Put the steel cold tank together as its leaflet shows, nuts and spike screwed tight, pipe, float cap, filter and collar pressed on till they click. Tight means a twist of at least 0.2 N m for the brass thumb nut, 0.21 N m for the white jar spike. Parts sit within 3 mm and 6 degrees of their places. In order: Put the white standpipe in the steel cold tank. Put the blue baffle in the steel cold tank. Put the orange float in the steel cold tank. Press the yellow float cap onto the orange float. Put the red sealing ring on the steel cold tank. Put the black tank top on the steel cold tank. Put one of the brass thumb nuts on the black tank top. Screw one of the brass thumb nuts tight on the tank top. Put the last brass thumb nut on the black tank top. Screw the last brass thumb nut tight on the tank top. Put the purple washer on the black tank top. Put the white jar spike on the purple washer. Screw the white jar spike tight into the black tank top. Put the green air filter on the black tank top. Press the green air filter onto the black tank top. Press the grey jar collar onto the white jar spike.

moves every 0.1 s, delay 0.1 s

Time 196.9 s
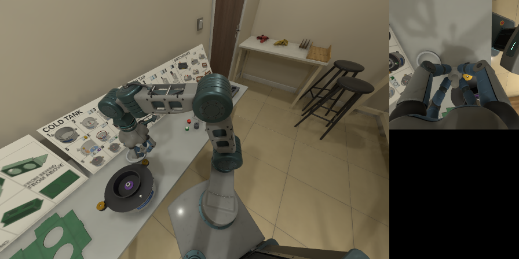C551 R440628324500600500505500400026t500478657i524500657m500523658r478500657e511552317

R493491469500452500500m501487494
R493492469500453500500m501487494
R493492469500453500500m502487494
R493493467500452500500m502487494
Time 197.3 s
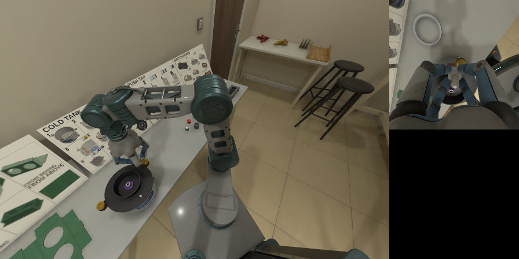C551 R438624312500600500567500426026t500478657i524500657m500523658r478500657e509551315

R492495465499452500500m502487494
R492501462499458500500m502487494e488504490
R491510460500468500500m502487494
R493518466500480501500m502487494
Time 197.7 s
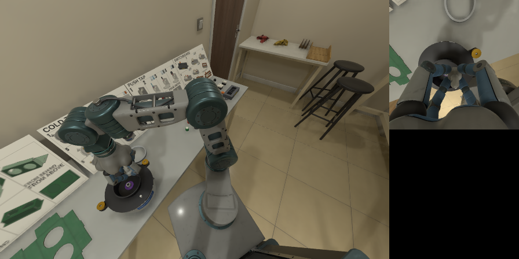C551 R434624296500600500598500481026t500478657i524500657m500523658r478500657e505552312

R495521480m502487494
R498517493499498500500m502487494
R501508498m502487494
R500502500t500507497i488500495m502489495r508500496
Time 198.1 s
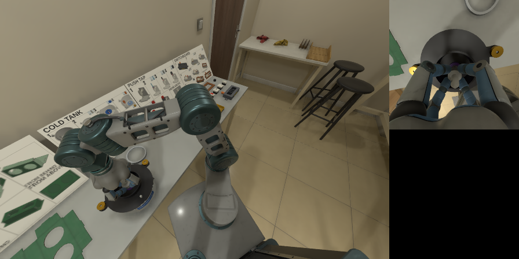C551 R432631289500600500600500494026t500478657i524500657m500523658r478500657e501553308

Rt500506498i490500496m502491496r506500498
Rm502491496
Rm502490496
R500500502m502490496
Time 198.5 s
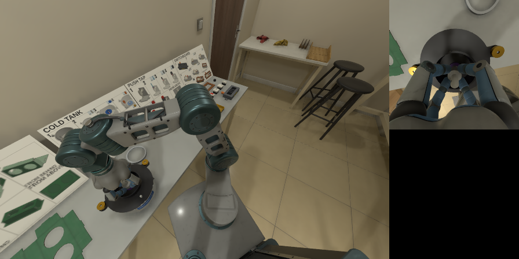C551 R433631289500600500600500494026t500478658i524500657m500523658r478500657e501553309

R500500504m502490496
Rm502490496r507500497
Rm502490496
Rm502490496
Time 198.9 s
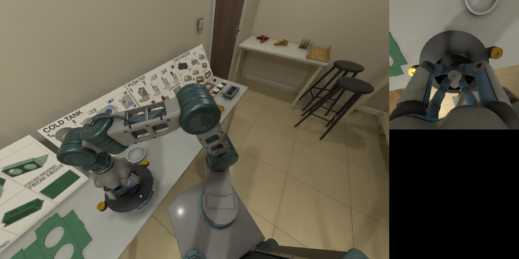C551 R432631290500600500600500494026t500478658i524500657m500523658r478500657e501553309

Rm502490496
Rm502490496
R499501500m502490496
R499504499m502490496
R500507499m502490496
R500508499m502490496
R500506500m502490496
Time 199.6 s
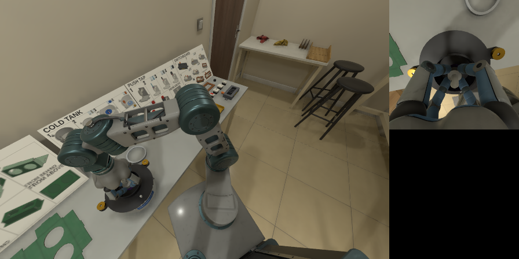C551 R432633289500600500600500494026t500478658i524500657m500523658r478500657e500554309

Rt500507497i489500495m502489495r508500496
Rt500508497i487500495m502488495r509500496
Rt500508496i486500494m502487494r510500495
Rm502487494
R500502500500501500500t500509496m502486494r511500495
R500502500500505500500i485500493m502486494
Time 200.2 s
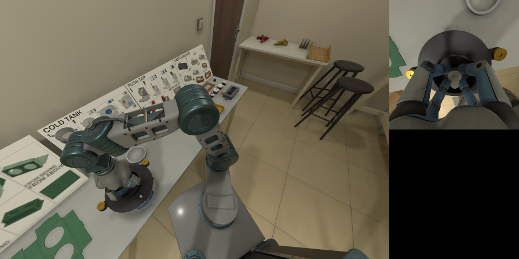C551 R432634290500600500600500494026t500478657i524500657m500523657r479500656e500554309

R500502500500512500500m502486494
R500501500500529500500m503486494
R500501500500546500500m503486494
R500501500500555500500m503486494
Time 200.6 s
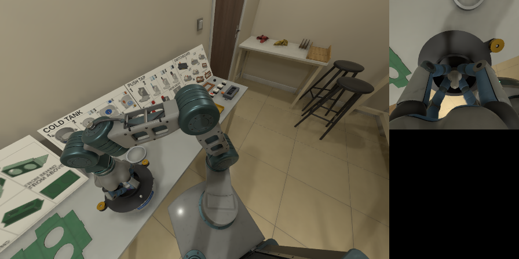C551 R432634290500600500594500465025t500478657i523500657m500523657r479500657e500554309

R500501500500557500500m503486494
R500501500500558500500m503486494
R500501500500558500500m503486494e501504498
R500501500500557500500m503486493e501505498
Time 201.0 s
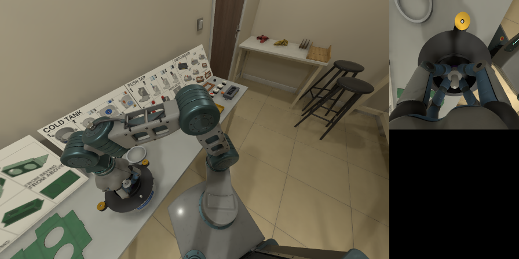C551 R432634290500600500539500408025t500478657i523500657m500523657r479500657e500554308

R500501500499557500500m503486493e500504499
R500501499499557500500m503486494e500502499
R500501499500557500500m503486494e500502499
R500501499500557500500m503486494e500502498
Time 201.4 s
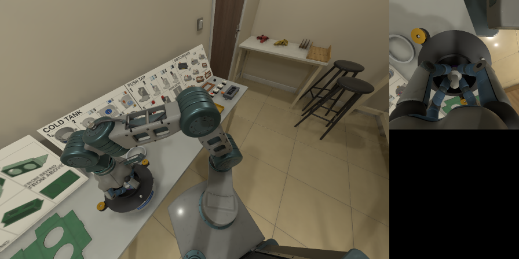C551 R432634290499600500459500409025t500478657i523500657m500523657r478500657e501555308

R500501499499557500500m503486494
R500500499499557500500m503486494
R499500499499556500500m503486494
R499501499500556500500m503486494
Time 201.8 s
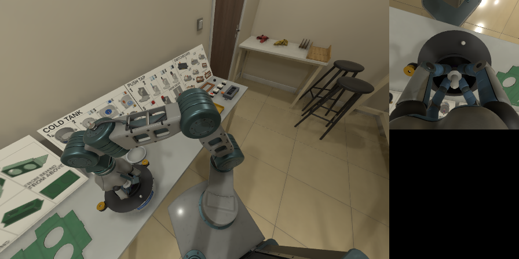C551 R432634290500600500406500467025t500478657i523500657m500523657r478500657e501556307

R499501499500556500500m503486494
R499501499500557500500m503486494e500505497
R498500499499557500500m503486494
R498500499500557501500m503486494
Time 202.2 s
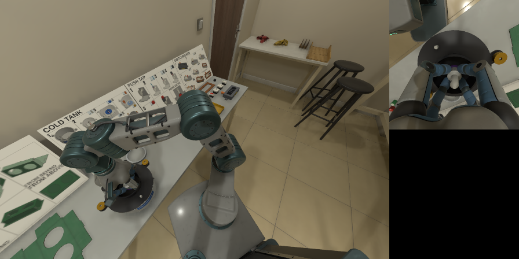C551 R432634290500600500411500546025t500478657i523500657m500523657r478500657e501557307

R498500499500556501500m503486494
R498500500500556501500m503486494
R498501500499556501500m503486494
R498501500499557500500m503486494
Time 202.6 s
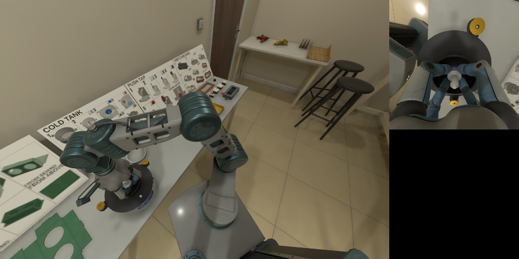C551 R432634290500600500472500596025t500478657i523500657m500523657r478500657e501557306

R498500500500557500500m503486494
R498500500500557500500m503486494
R499500500500557501500m503486494
R499500501500557501500m503486494
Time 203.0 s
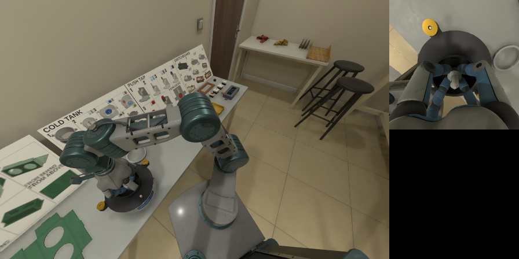C551 R432634290500600500551500586025t500478657i523500657m500523657r478500657e501558306

R499500501500553500500i486500494m503486493
R499500501500534500500m503486494
Rm503486494
Rm503486493
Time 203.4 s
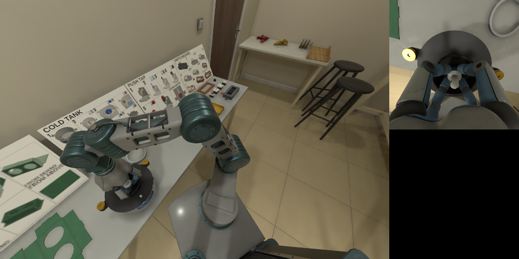C551 R432634290500600500591500541025t500478657i523500657m500523657r478500657e502558306

R499500501500500500500m503486493
Rm503486493
Rm503486494
R499500501500498500500t500504498i493500497m501493497r506500497
R499500501500494500500t500499500i501500500m500499500r501500500
R499500501500480500500t500498500i502500500m500502500r498500500
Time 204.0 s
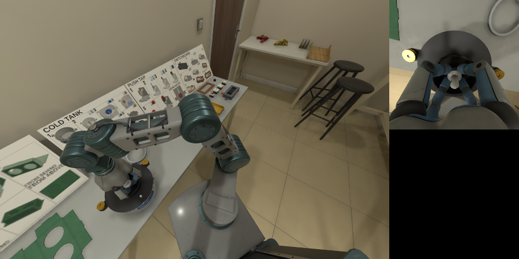C551 R432634290500600500591500541026t500478657i523500657m500523657r478500657e501559306

R500500500500461500500t500496500i504500500m500504500r496500500
R500501500500447500500
R500500500500442500500e501499500
R500500500500442500500t500498500e501500500
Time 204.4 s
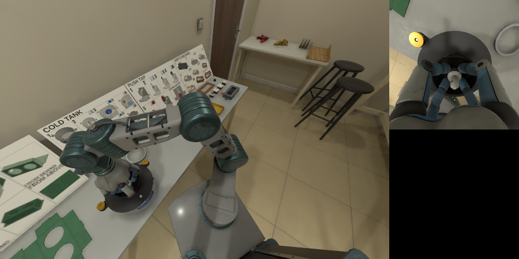C551 R432635290500600500562500579033t500475657i527500657m500527658r474500657e501558306

R500500500500443500500t500498500r499500500
R500500500500443500500
R500500500500443500500
R501500500500442500500r499500500
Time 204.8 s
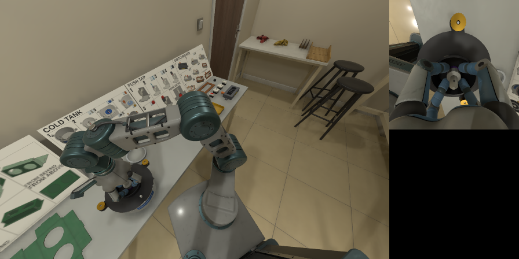C551 R432634290500600500483500599036t500472657i527500657m500528657r473500657e501557307

R500500501500442500500
R500501500500443500500
R500501500500443500500e500500500
R500500500500443500500e500501499
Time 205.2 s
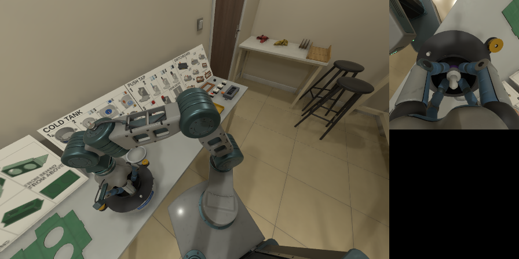C551 R432635290500600500416500554036t500472657i527500657m500528657r472500657e501555308

R500500500500442500500
R500500500501442500500
R500500500501443500500
R500500500500443500500
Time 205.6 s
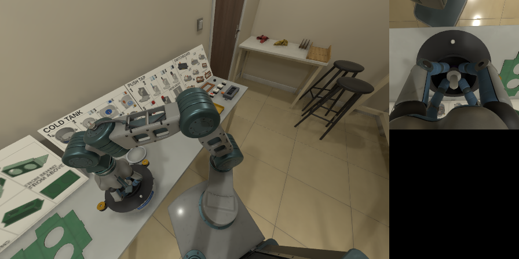C551 R432635290500600499401500484036t500472657i527500657m500527657r472500657e501555308

R500501500500443500500
R500500500500442500500
R500501500501442500500
R500500500501443500500
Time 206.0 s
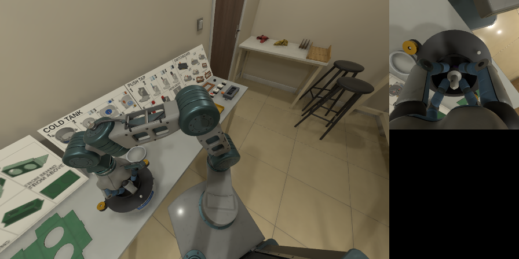C551 R432635290500600500454499411036t500472657i527500657m500527657r473500657e500554309

R500501500500443500500r499500501e500502499
R500501500500442500500
R501501500500442500500
R499501500500442500500
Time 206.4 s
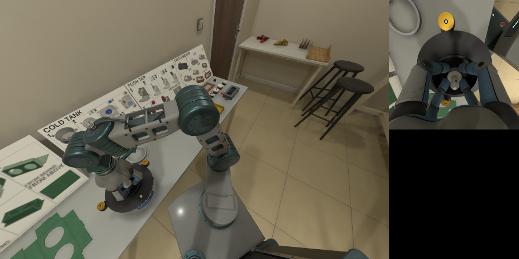C551 R432635290500600500534500406035t500473657i527500657m500527657r472500657e500554308

R499501500500442500500
R500501500500442500500
R499501500501443500500
R499501500500455500500
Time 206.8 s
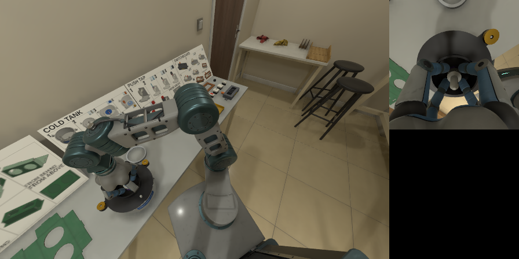C551 R432635290500600500593500462035t500473657i526500657m500527657r473500657e500553309

R499500500500477500500
hold
hold
hold
